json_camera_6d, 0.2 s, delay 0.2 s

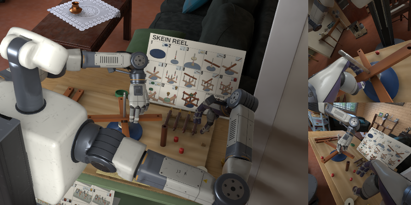R 162 81 1482, -39 76 52, -25 -63 74, 36, tips 15 21 124, 24 72 125, 7 72 125, -10 40 66, -21 39 59. L -83 55 1672, -10 77 63, -13 -64 76, 20, tips 14 -30 124, 23 -64 125, 7 -65 125, -10 -43 56, -22 -42 51. Base. Camera 1928, 6 -77 -64
{"right": {"position": [0.162, 0.081, 1.482], "rotation": [-0.889, -0.157, -0.431, -0.246, -0.630, 0.737], "gripper": 0.036, "thumb": [0.015, 0.021, 0.124], "index": [0.024, 0.072, 0.125], "middle": [0.007, 0.072, 0.125], "ring": [-0.010, 0.040, 0.066], "little": [-0.021, 0.039, 0.059]}, "left": {"position": [-0.083, 0.055, 1.672], "rotation": [-0.987, 0.010, -0.161, -0.130, -0.642, 0.756], "gripper": 0.020, "thumb": [0.014, -0.030, 0.124], "index": [0.023, -0.064, 0.125], "middle": [0.007, -0.065, 0.125], "ring": [-0.010, -0.043, 0.056], "little": [-0.022, -0.042, 0.051]}, "base": [0.000, 0.000, 0.000]}

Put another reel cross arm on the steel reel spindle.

{"right": {"position": [0.162, 0.080, 1.482], "rotation": [-0.889, -0.157, -0.431, -0.246, -0.630, 0.737], "gripper": 0.036, "thumb": [0.015, 0.021, 0.124], "index": [0.024, 0.072, 0.125], "middle": [0.007, 0.072, 0.125], "ring": [-0.010, 0.040, 0.066], "little": [-0.021, 0.039, 0.059]}, "left": {"position": [-0.083, 0.057, 1.676], "rotation": [-0.982, 0.034, -0.185, -0.165, -0.621, 0.766], "gripper": 0.005, "thumb": [0.018, -0.059, 0.112], "index": [0.021, -0.050, 0.120], "middle": [0.005, -0.049, 0.118], "ring": [-0.010, -0.043, 0.056], "little": [-0.022, -0.042, 0.051]}, "base": [0.000, 0.000, 0.000]}
